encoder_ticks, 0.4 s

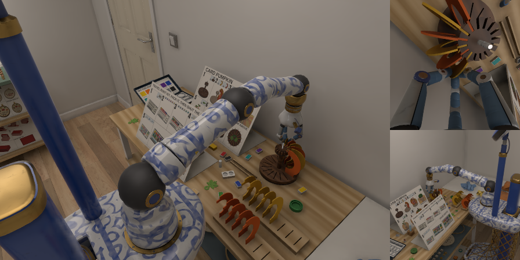R joints -4 70 -2 37 3 73 -110, 705 48 118, -1 2 -100, -39 92 2, 9, tips 0 -15 146, 9 6 145, -9 6 146. Torso joints 590. Base. Camera -58 -426 821, 44 67 -60, 80 -59 -6
1997,2846,2027,2471,2080,2881,800,9,0,-15,146,9,6,145,-9,6,146,590,0,0,2048

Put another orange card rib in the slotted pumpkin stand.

1997,2846,2027,2470,2080,2881,800,14,0,-15,147,13,7,146,-12,8,146,590,0,0,2048
